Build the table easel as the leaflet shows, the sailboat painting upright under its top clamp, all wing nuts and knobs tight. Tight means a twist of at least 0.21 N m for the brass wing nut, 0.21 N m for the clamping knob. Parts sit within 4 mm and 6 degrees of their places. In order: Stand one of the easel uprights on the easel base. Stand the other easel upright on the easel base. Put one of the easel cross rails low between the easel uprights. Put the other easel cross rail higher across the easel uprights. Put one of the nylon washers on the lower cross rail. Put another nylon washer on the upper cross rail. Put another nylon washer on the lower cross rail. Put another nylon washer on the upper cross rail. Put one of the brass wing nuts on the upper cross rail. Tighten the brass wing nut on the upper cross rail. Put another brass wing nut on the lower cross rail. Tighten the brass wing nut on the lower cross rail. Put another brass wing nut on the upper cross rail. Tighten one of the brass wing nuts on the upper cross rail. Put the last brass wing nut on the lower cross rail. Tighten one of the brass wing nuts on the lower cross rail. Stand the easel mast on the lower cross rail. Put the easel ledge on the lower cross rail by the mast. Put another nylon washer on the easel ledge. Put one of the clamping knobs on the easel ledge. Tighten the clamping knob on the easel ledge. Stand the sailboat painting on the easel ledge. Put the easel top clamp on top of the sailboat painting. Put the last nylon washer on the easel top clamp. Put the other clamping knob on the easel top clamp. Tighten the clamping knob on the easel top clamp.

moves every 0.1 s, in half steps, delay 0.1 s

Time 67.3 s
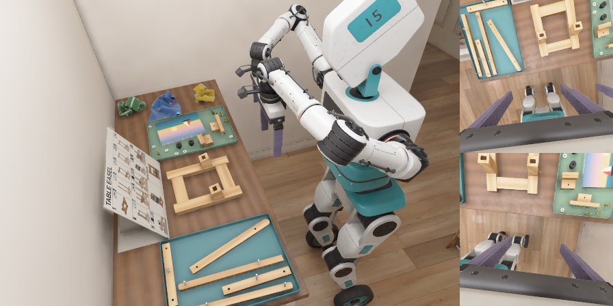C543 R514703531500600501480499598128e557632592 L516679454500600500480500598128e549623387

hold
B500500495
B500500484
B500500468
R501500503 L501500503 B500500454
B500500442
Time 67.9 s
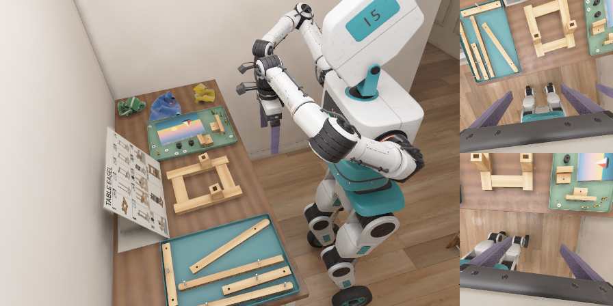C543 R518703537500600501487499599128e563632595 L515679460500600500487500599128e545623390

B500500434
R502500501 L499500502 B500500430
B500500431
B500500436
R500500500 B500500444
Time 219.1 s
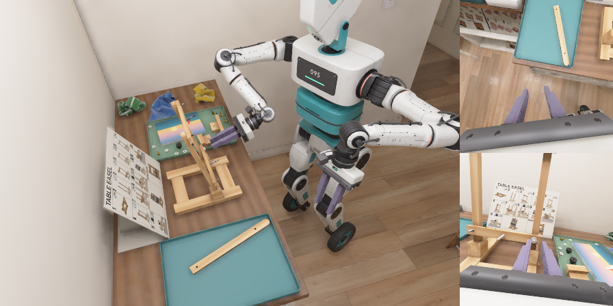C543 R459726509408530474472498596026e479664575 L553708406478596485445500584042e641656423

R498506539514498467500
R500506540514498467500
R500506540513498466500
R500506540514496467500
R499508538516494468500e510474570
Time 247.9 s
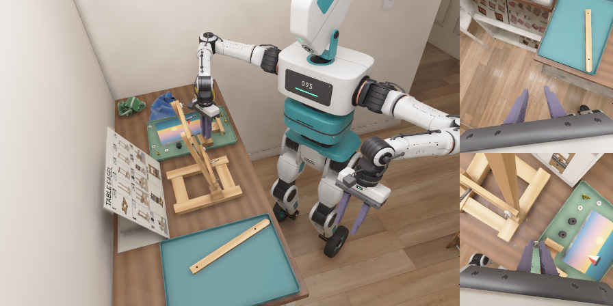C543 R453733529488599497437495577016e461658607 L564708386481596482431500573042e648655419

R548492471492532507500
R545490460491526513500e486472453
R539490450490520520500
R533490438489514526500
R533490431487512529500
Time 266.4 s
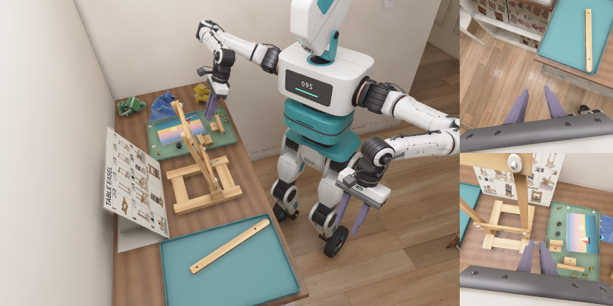C543 R459698517460591490472498596016e462642598 L564708386481596482431500573042e648656419

R516458429492500529500
R516458429492500529500e517442421
R517456435489498530500
R520456438491498531500
R520456434491500531500
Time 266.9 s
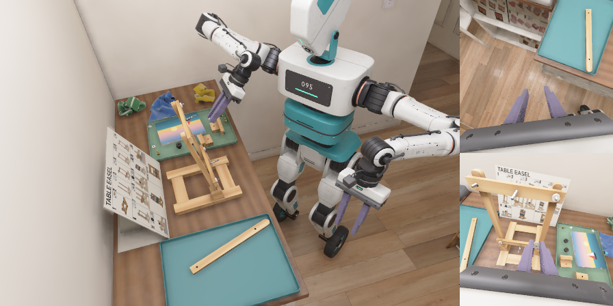C543 R464686499436575482472499596016e466626576 L564708386481596482431500572042e648656419

R516458428491500531500
R509462424491498531500e543466414
R503464423490498533500
R499462426490500533500
R499460428490500533500
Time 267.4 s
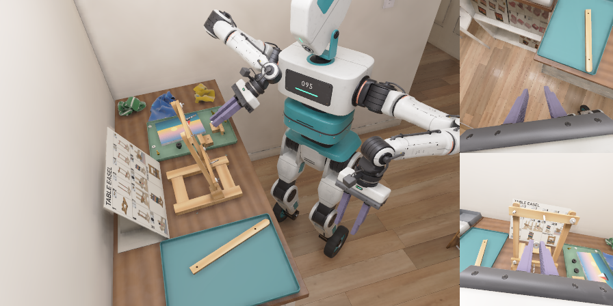C543 R467675479417551477473499596016e477616553 L564708386481596482431500573042e648656419

R495460426490498533500
R494466428491498531500
R490474441495498524500e535502453
R484480456495498518500
R480490474497498510500
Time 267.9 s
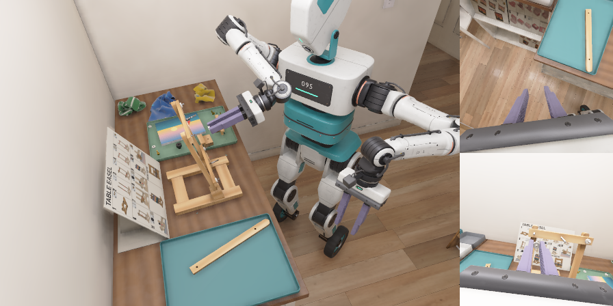C543 R465666460407525474473499596016e489616535 L564708386481596482431500572042e648656419

R477500488
R474504494
R474506494
R477508493
R479506494
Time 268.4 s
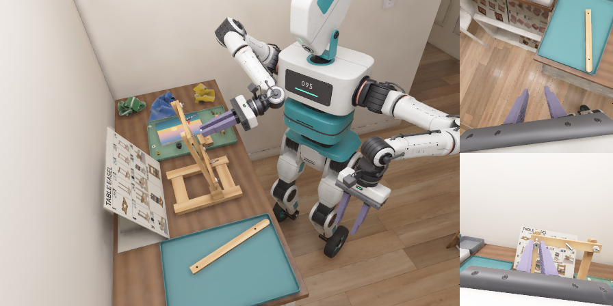C543 R459666457406523473472499596016e488618534 L564708386481596482431500573042e648656419

R484504496
R491502500
hold
R500500500
hold
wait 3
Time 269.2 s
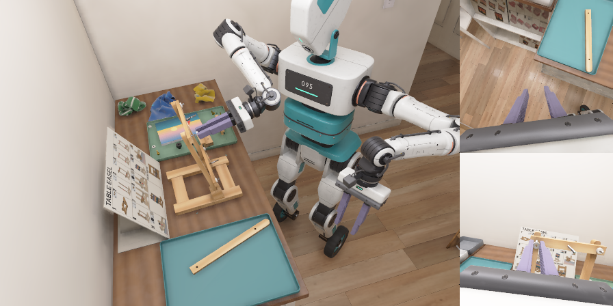C543 R456667456406523473472499596016e486619534 L564708386481596482431500573042e648656419

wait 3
R498498499
R496498500
R496496500
R496496498
R496498498
R496500500
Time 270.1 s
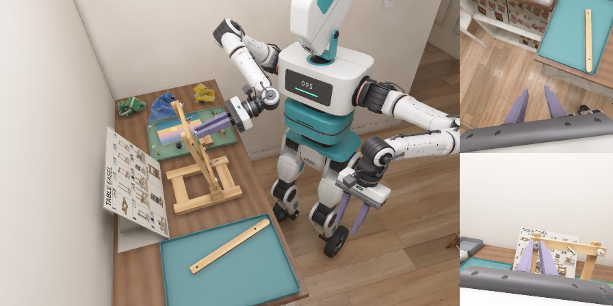C543 R455666456406523473472499596016e486619535 L564708386481596482431500573042e648656419

R494502499
R495502497
R496500498e505496498
hold
hold
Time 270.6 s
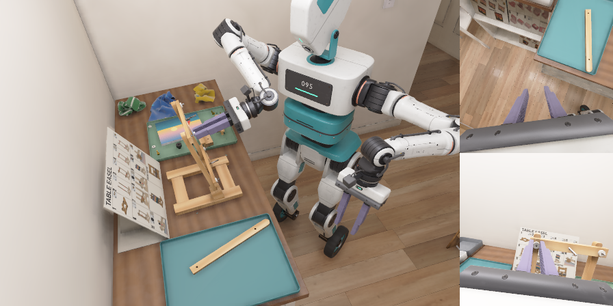C543 R454666455406523473472499596016e486619535 L564708386481596482431500573042e648656419

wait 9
R498502499
R496502500
R492502498
R490502497
R490502497
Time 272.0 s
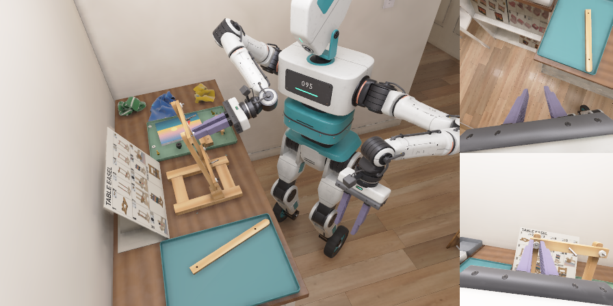C543 R453667455406523473472499596016e486619535 L564708386481596482431500573042e648656419

R492502498
R494502499
R496502498
hold
hold
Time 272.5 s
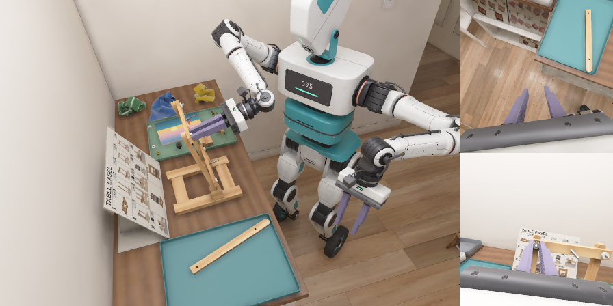C543 R451667455406523473472499596016e485619535 L564708386481596482431500573042e648656419

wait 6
R500500500500500500515
R500500500500500500510
hold
hold
hold
hold
hold
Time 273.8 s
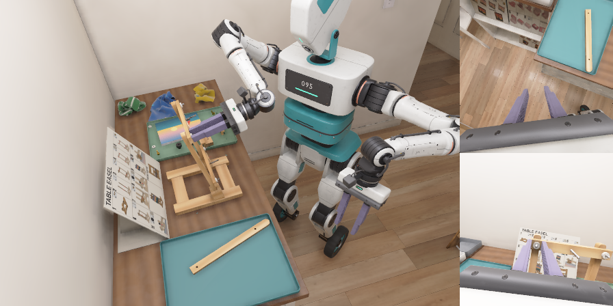C543 R451667455406523473472499596026e485619535 L564708386481596482431500573042e648656419

hold
R505498503
R512498504
R521496506
R532494507
R538492510
R537494516499500497500
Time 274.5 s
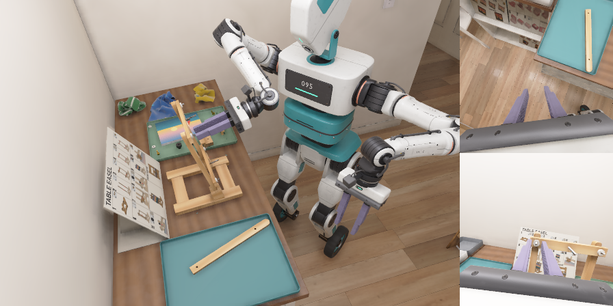C543 R455666456406523473472499596026e486618534 L564708386481596482431500573042e648656419

R532502530502500492500e505486516
R526512542505502485500
R519524556506502479500
R513532567507500472500
R509536574509500469500e461498568
